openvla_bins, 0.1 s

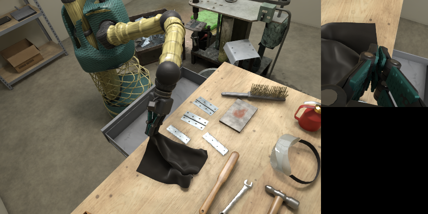R -32 90 786, -25 89 37, -73 -43 53, 2. Camera 1673, -13 -62 -77

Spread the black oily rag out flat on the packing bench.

129 123 126 127 128 128 11
